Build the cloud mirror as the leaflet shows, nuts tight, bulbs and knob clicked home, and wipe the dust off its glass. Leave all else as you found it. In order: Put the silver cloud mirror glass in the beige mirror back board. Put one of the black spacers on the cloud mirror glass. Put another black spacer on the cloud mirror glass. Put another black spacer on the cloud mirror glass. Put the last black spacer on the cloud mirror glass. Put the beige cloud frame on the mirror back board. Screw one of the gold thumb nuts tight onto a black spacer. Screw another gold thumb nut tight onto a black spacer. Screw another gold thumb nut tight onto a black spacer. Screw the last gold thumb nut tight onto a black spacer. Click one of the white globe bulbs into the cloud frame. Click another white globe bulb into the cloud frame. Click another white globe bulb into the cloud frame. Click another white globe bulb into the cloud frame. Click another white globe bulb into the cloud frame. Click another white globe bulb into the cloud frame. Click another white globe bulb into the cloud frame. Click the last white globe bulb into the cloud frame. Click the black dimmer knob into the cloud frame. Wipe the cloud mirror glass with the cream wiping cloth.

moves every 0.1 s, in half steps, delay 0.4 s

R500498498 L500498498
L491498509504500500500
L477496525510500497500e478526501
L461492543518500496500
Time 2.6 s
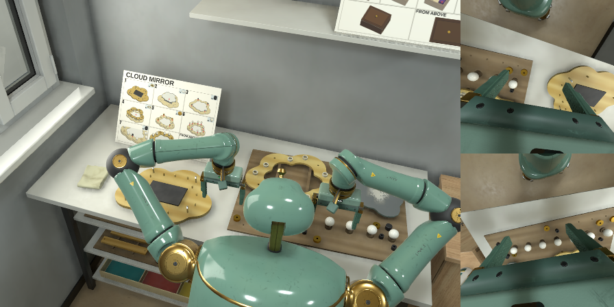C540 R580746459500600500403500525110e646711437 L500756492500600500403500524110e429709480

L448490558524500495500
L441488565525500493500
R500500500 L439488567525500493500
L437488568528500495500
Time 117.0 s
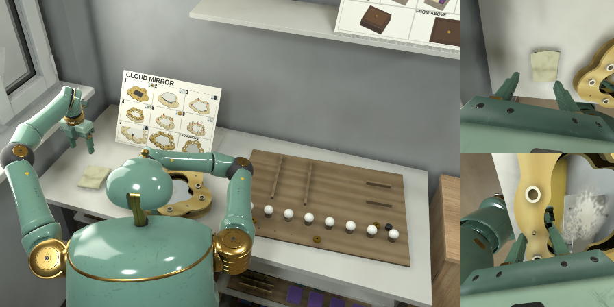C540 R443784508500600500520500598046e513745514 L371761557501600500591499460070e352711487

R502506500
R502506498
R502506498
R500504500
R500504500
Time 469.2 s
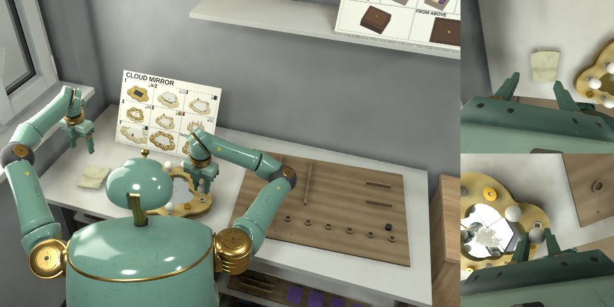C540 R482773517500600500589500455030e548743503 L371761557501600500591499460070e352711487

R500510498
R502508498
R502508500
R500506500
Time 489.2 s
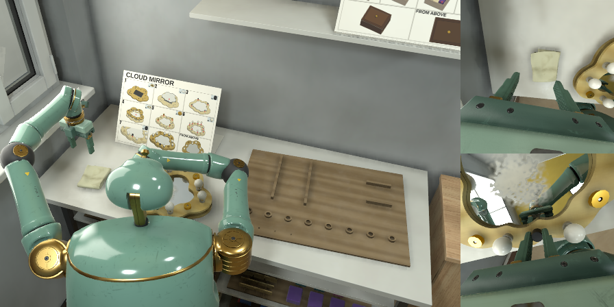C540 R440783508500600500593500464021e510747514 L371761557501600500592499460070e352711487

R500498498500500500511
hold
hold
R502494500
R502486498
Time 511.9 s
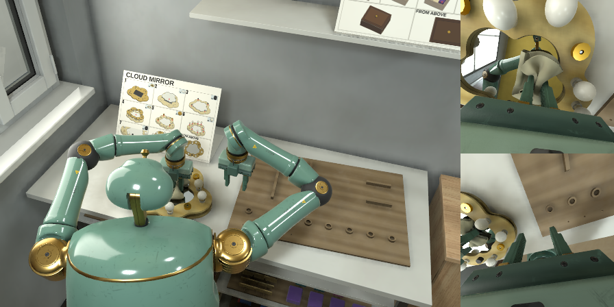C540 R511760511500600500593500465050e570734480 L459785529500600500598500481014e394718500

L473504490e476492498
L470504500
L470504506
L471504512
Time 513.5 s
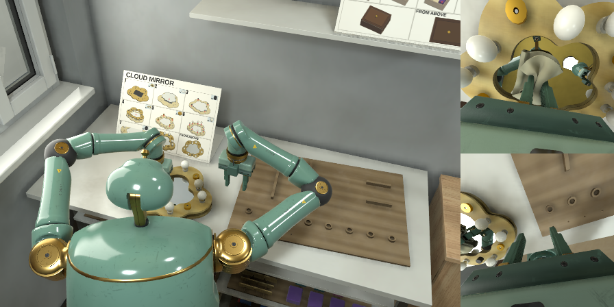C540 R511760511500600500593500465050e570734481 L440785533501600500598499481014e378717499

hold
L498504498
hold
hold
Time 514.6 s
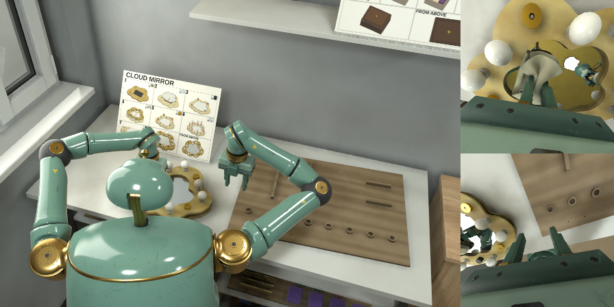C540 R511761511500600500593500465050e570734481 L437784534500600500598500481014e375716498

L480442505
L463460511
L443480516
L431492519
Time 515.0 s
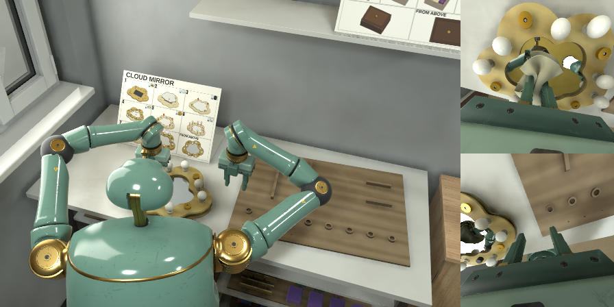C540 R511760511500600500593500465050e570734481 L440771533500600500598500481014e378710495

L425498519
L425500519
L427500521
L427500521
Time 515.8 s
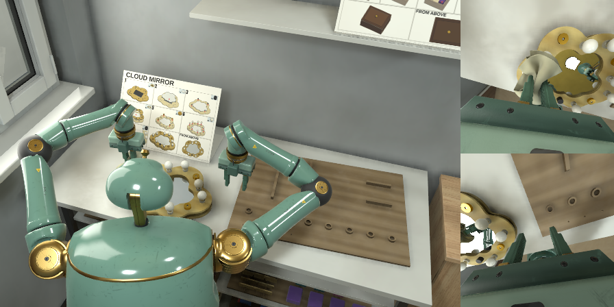C540 R511760511500600500593500465050e570734481 L416762540501600500598499481014e363706490

L453498513
L466498508
L482498503
hold
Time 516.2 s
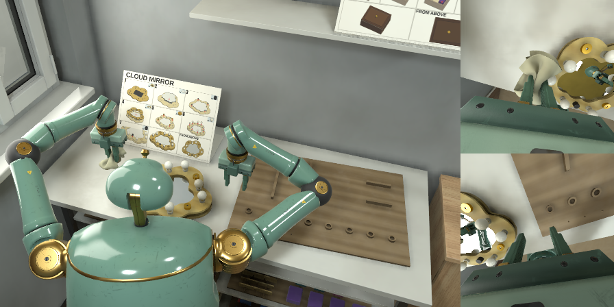C540 R511761511500600500593500465050e570734481 L400762545501600500598499481014e356708487

hold
hold
hold
L488506503
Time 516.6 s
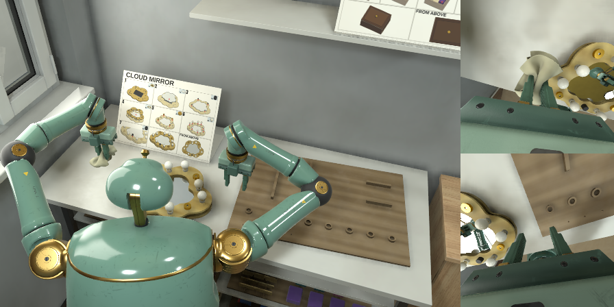C540 R511761511500600500593500464050e570734481 L392762547501600500598499481014e353709486

L474514506
L463522511
L457526513
L455528513
L459530511
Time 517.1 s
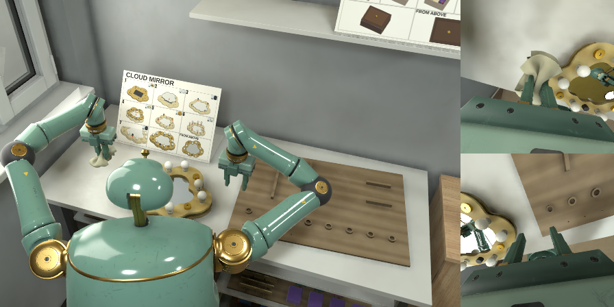C540 R511761511500600500593500465050e570734481 L391762548500600500598500481014e353709486

L468538508e486514497
L478544506
L490550503
L496554500
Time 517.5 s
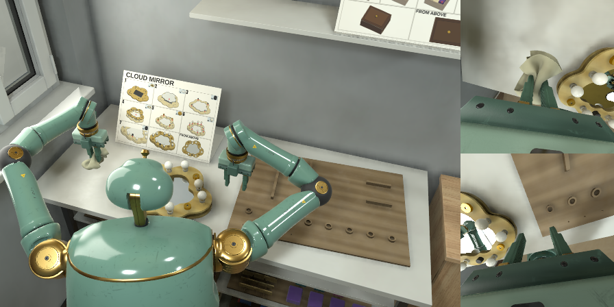C540 R511761511500600500593500465050e570734481 L383768551501600500598499481014e349713486

L500552498
L502548498
L502538500
L500524500
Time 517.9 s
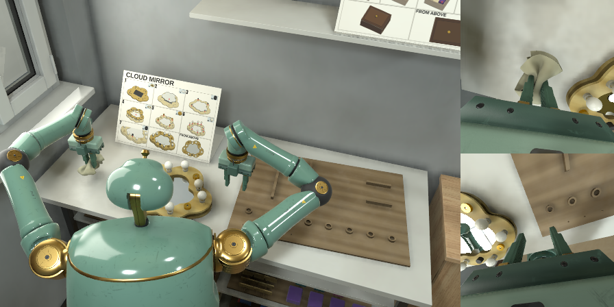C540 R511761511500600500593500464050e570734481 L377778552500600500598500481014e346717487

L500512498
hold
hold
hold
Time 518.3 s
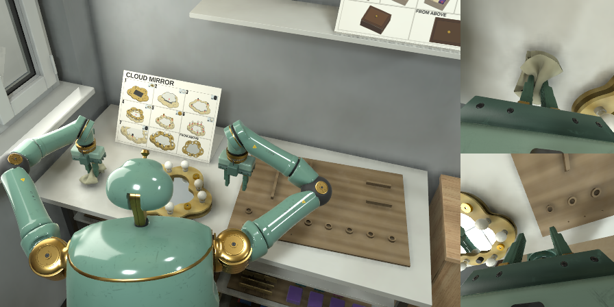C540 R511761511500600500593500464050e570734481 L378789552500600500598500481014e345722489

L498502500500500500526
hold
L500498498
hold
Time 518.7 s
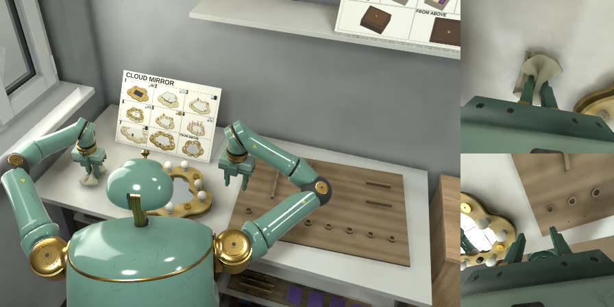C540 R511761511500600500593500465050e570734481 L378790552500600500598500481014e344723489

hold
hold
hold
hold
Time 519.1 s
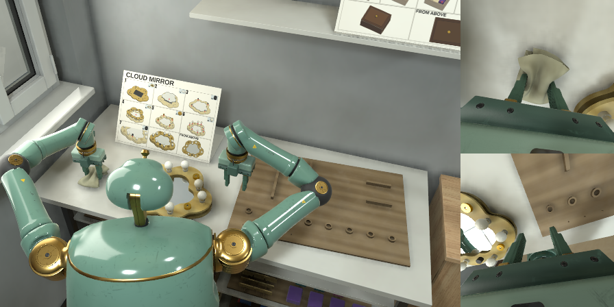C540 R511761511500600500593500465050e570734481 L377790552500600500598500481040e344723489

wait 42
L500498500500500500530
hold
L500500498
hold
L500498498500500500530
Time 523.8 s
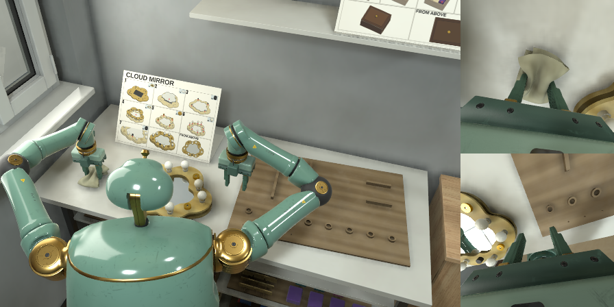C540 R511761511500600500593500465050e570734481 L377790552500600500598500481043e344723489

hold
hold
hold
L500498500500500500510
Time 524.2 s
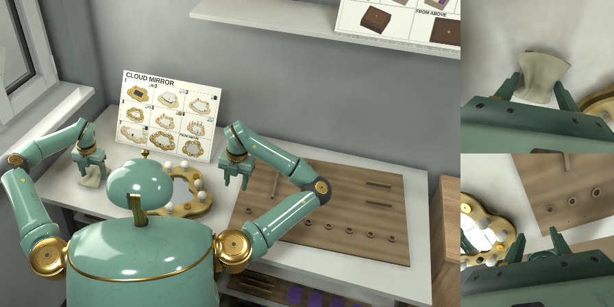C540 R511761511500600500593500465050e570734481 L377790552500600500598500481100e344723489

L500496500
L500488498
L500476498
L500464498
L500452498
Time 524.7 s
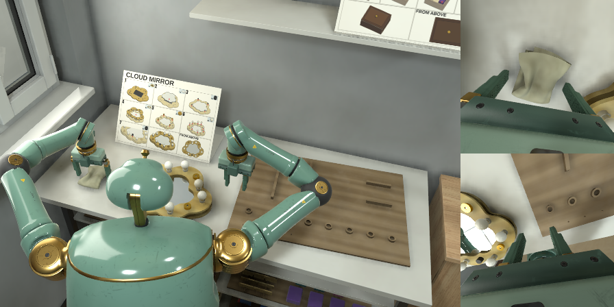C540 R511761511500600500593500465050e570734481 L377790552500600500598500481110e345723489

L500446498
L500442500
L500444500
L500446498
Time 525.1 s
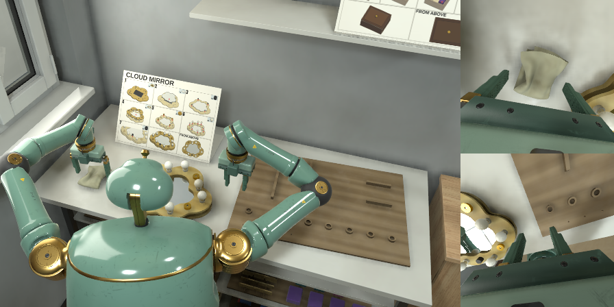C540 R511761511500600500593500464050e570734481 L377784552500600500598500481110e345719488

L500446498
L500450500
L500458500
L500468498
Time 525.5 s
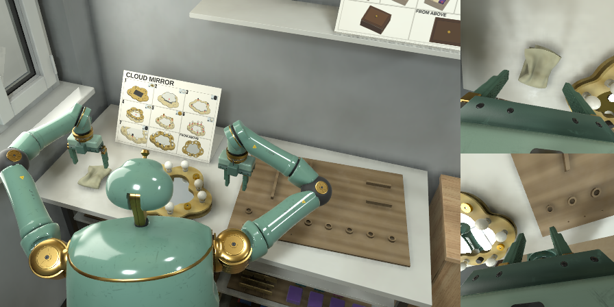C540 R511761511500600500593500464050e570734481 L377774552500600500598500481110e347715486

L500482498
L500492498
hold
hold
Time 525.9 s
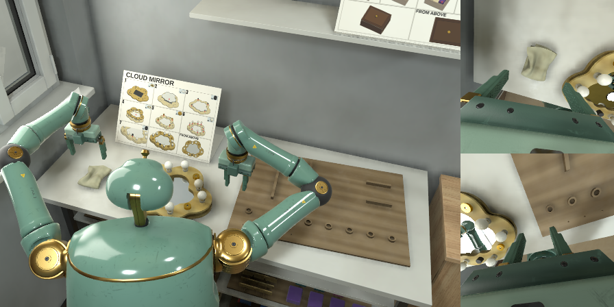C540 R511761511500600500593500465050e570734481 L377763552500600500598500481110e349711485

hold
hold
hold
hold
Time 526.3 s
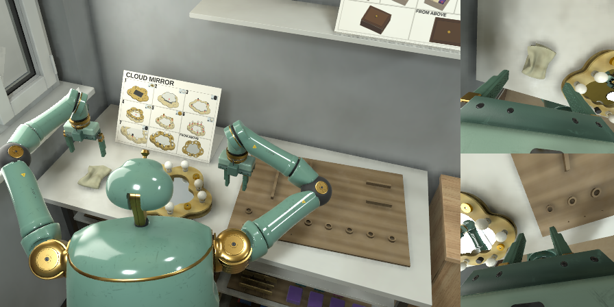C540 R511761511500600500593500465050e570734481 L377761552500600500598500481110e350710485

hold
hold
hold
hold
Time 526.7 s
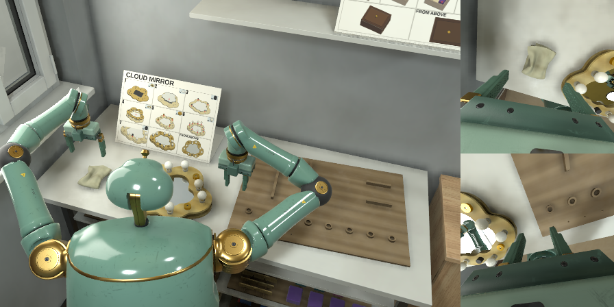C540 R511761511500600500593500465050e570734481 L377761552500600500598500481110e350710485

hold
hold
hold
hold
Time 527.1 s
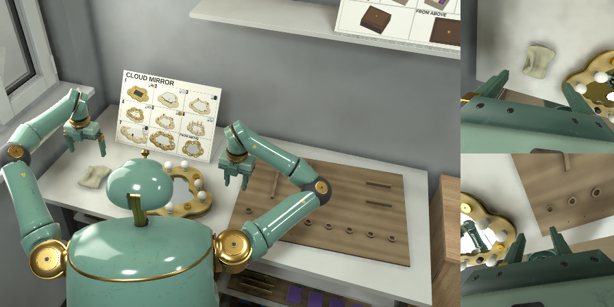C540 R511761511500600500593500465050e570734481 L377761552500600500598500481110e350710485

done
